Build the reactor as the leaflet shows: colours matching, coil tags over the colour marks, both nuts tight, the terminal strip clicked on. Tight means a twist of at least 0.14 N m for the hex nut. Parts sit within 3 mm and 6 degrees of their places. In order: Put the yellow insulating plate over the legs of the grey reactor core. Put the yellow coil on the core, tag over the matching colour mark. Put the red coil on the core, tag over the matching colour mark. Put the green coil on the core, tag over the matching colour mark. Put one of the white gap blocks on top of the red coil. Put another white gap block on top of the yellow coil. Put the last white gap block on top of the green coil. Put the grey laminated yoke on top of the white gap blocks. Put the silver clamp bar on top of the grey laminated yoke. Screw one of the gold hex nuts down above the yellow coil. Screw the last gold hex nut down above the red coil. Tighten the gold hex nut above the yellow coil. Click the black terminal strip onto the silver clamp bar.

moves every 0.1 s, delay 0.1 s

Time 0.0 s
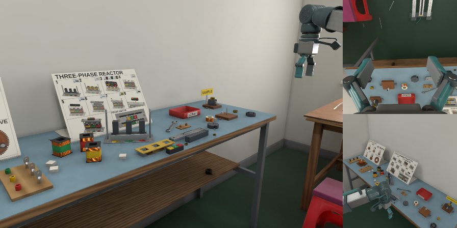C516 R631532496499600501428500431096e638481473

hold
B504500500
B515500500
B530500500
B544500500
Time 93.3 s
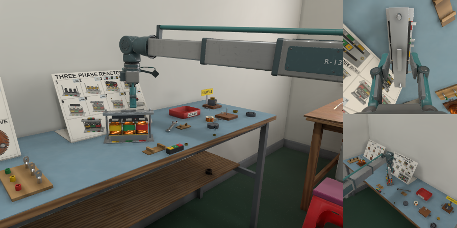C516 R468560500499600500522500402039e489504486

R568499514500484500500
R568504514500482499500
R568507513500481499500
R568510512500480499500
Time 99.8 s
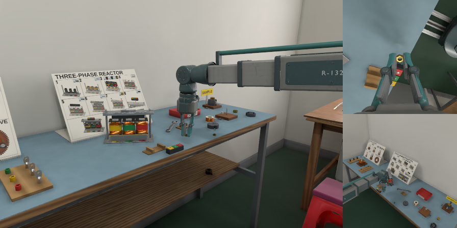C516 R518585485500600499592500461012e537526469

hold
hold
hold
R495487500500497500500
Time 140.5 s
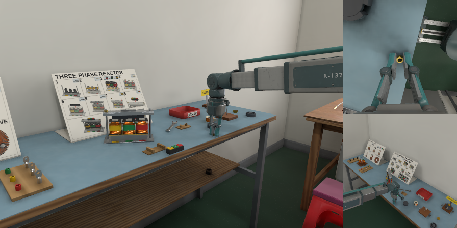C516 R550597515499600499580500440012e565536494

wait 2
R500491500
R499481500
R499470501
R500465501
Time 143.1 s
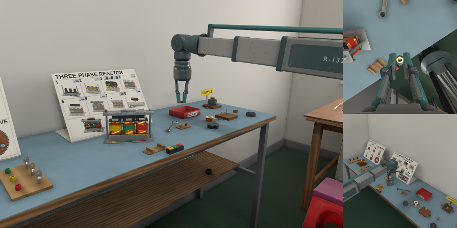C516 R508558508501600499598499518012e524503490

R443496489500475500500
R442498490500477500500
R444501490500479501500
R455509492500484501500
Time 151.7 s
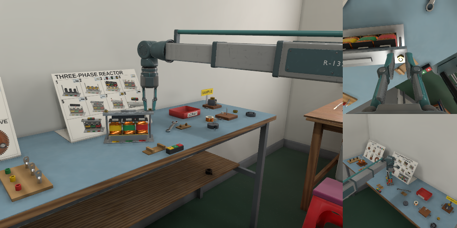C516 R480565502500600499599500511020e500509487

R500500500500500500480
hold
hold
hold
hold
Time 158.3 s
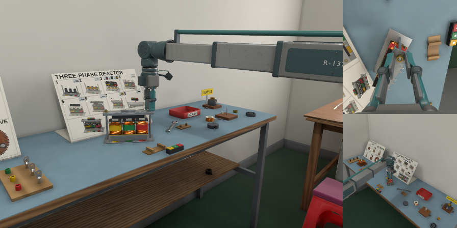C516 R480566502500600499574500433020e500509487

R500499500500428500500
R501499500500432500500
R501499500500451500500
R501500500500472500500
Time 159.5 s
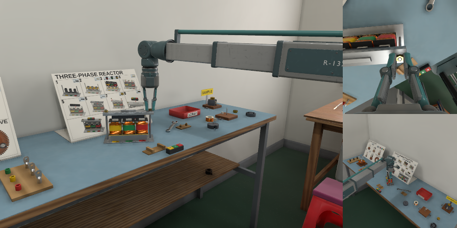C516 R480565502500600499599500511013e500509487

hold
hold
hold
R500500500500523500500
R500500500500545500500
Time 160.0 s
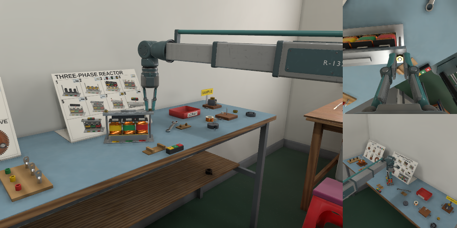C516 R480565502500600499599500510012e500509487

R500500500500563500500
R500500500500569500500
R500500500500571500500
R500500500500571500500
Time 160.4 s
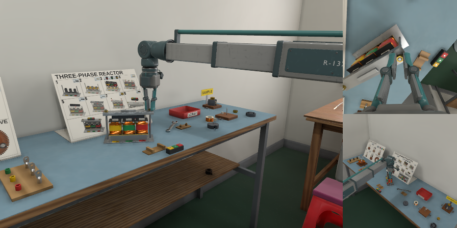C516 R480565502500600499584500446012e500509487

R500500500500571500500
R501500500500572500500
R501500500500572500500
R501500499500572500500
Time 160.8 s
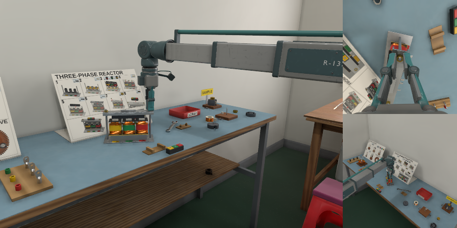C516 R480565502499600500520500402012e500509487

R501500499500572500500
R500500499500572500500
R500500499500572500500
R501500500500572500500
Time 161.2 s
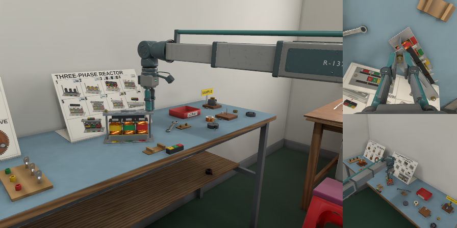C516 R480565502499600501443500418012e500509487

R501499500500572500500
R501499500500571500500
R501499500500571501500
R500499499500572501500
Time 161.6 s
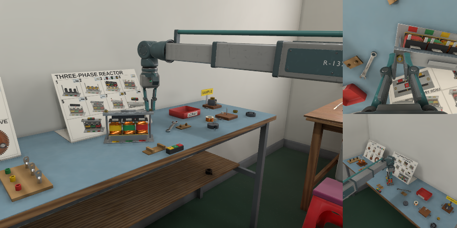C516 R480566502500600501401500484012e500509487

R500499499500572501500
R500499499500572500500
R500499499500572500500
R500499499500572500500
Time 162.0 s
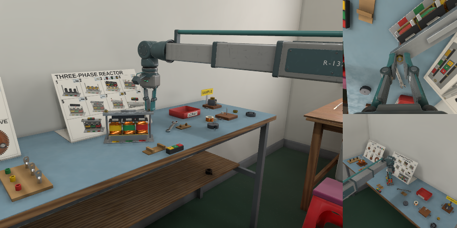C516 R480566502501600501420500560012e500509487

R500499499500572500500
R500500499500572501500
R500500500500572501500
R500500500500568501500
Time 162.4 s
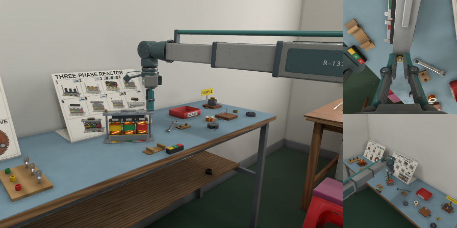C516 R480566502501600501488500599012e500509487

R500500500500549500500
R500500500500528500514
R500500500500511500508
hold
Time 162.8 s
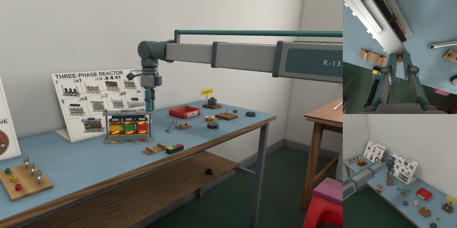C516 R480566502501600500539500592012e500509487

hold
hold
hold
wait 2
R500500500500478500500
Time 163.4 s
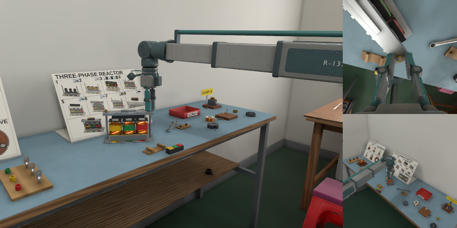C516 R480566502501600500541500591020e500509487

R500501500500455500500
R500501500500438500500
R500501500500432500500
R500500500500429500500
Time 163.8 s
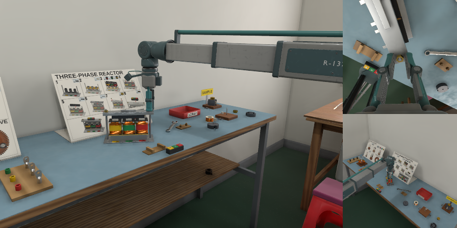C516 R480566502501600501495499600020e500510487

R500500500500428500500
R500500500500428500500
R500500500500429500500
R500500500500429499500
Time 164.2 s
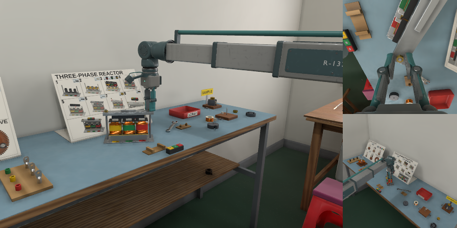C516 R480566502500600501424499566020e500510487

R500500500500428499500
R500500500500428500500
R500500500500428500500
R500500500500428500500
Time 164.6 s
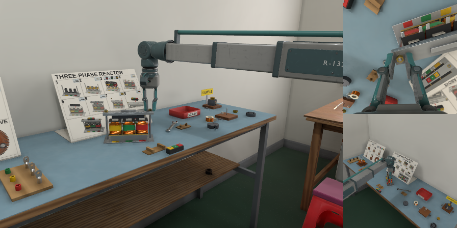C516 R480566502500600501400500491020e500510487

R500499500500428500500
R500499500500428500500
R500499500500428500500
R500500500500429500500
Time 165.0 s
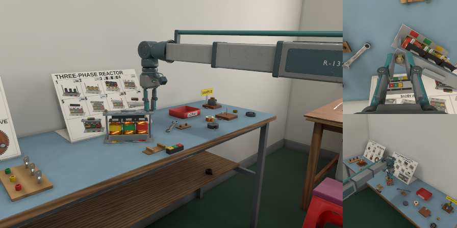C516 R480566502499600501438500422020e500509487

R500500500500429500500
R500500500500428500500
R500500500500428500500
R500500500501428500500
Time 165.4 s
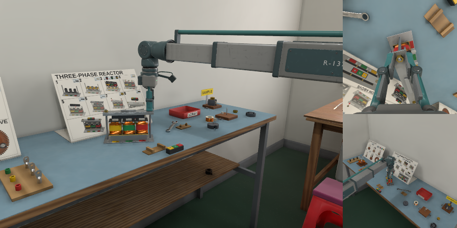C516 R480566502499600500513500401020e500509487

R500500500501428500500
R500500500501428500500
R500500500500428499500
R500500500500429499500
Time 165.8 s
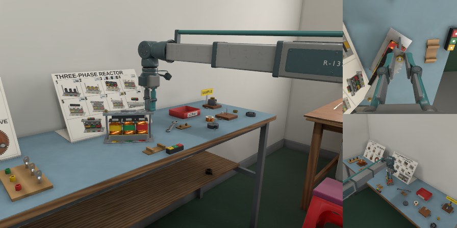C516 R480566502499600500581500441020e500509487

R500500500500432499500
R500500500500451500500
R500500500500472500500
hold
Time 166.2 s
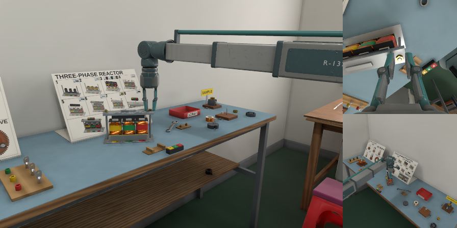C516 R480566502501600499600499505020e500509487

hold
hold
R500500500500500500480
hold
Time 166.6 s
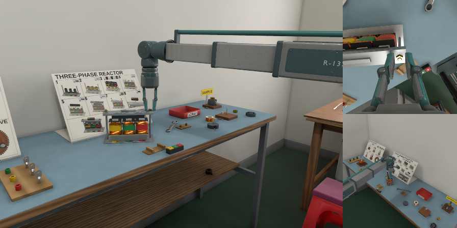C516 R480566502501600499599500511020e500509487

hold
hold
hold
hold
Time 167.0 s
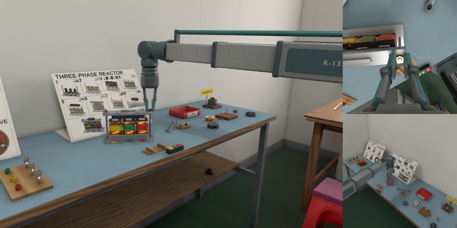C516 R480566502500600499599500511013e500509487

hold
hold
R501500500500522500500
R501500499500545500500
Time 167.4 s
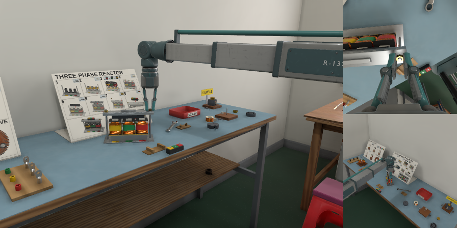C516 R480566502500600499600500506012e500509487

R501500499500562500500
R501500499500569500500
R501501499500571500500
R501501499500572500500
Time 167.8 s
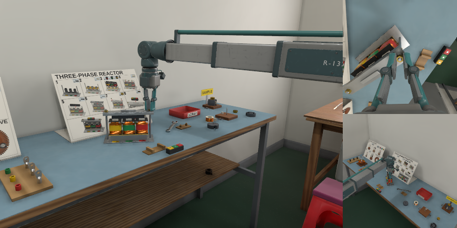C516 R480566502500600500579500438012e500509487

R501501499500572500500
R500501499500572500500
R501501499500572500500
R501501499500572501500
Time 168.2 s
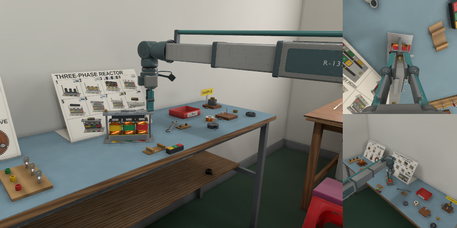C516 R480566502499600500510500401012e500509487

R501501499500572501500
R501501499500572500500
R501501500499572500500
R501501500499572500500
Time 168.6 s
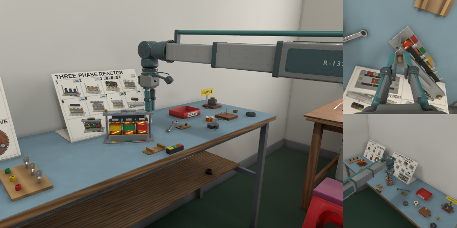C516 R480566502499600501435500424012e500510487

R501501500499572500500
R501501500500572500500
R501501500500572500500
R501500500500572500500
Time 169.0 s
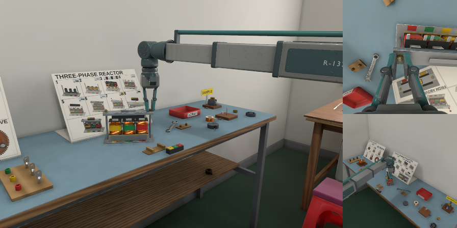C516 R480566502500600501400500494012e500510487

R501500500500572500500
R501500500500572500500
R501500500500572500500
R501500500500572500500
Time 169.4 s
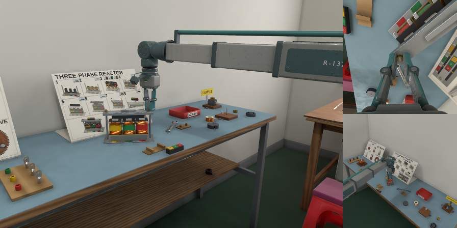C516 R480566502501600501426500568012e500510487

R501500500500572500500
R501500499500572500500
R501501499500572500500
R501501499501568500500
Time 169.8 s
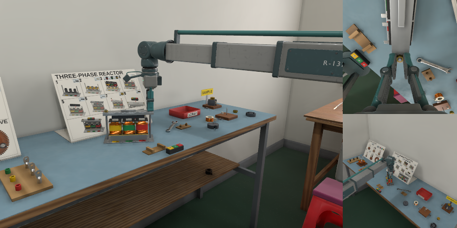C516 R480566502501600500498500600012e500510487

R501501499501549500500
R501501499500528500514
R501501499500511500508
hold
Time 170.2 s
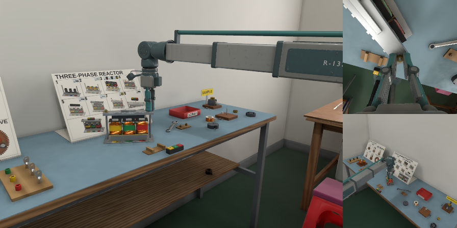C516 R480566502501600500540500592016e500510487

R500500500
hold
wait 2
R500500500500478500500
R500500500500456500500
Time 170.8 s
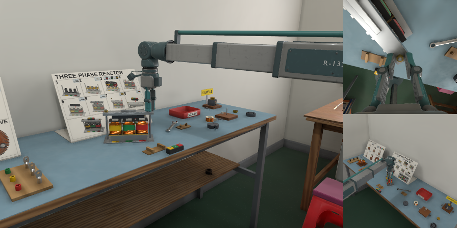C516 R480566502501600500539499592020e500510487

R500500500500438500500
R500499500500431500500
R500499500500429500500
R500500500500429500500
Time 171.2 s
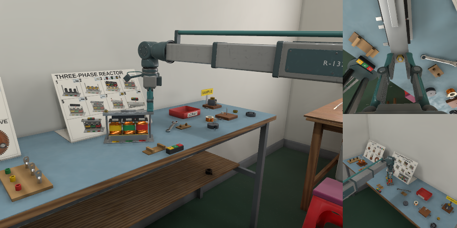C516 R480566502501600501475499597020e500510487

R500500500500428500500
R500500501500428500500
R499500500500428499500
R499500500500428499500
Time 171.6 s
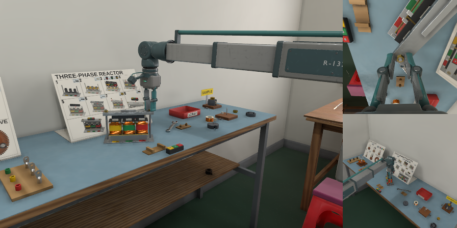C516 R480566502500600501413499549020e500510487

R499500500500428500500
R500500500500429500500
R500500501500429500500
R500500501500428500500
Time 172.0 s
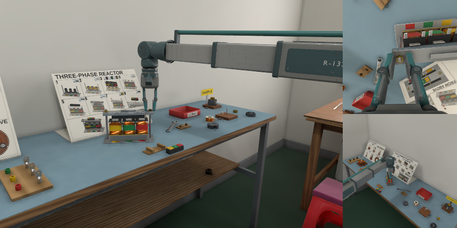C516 R480566502499600501404500471020e500510487

R500500501500428500500
R500500500500428500500
R500500500500428500500
R500500499500428500500
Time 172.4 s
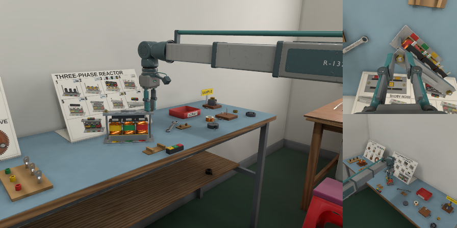C516 R480566502499600500455500411020e500510487

R500500499500428500500
R500500499501429500500
R500500500501429500500
R500500501501428500500
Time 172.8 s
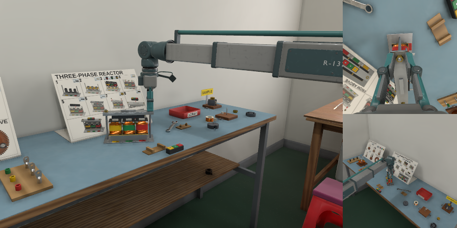C516 R480566502499600500533500405020e500510487

R500500501500428499500
R500500501500428499500
R500500500500428499500
R500499500500432500500
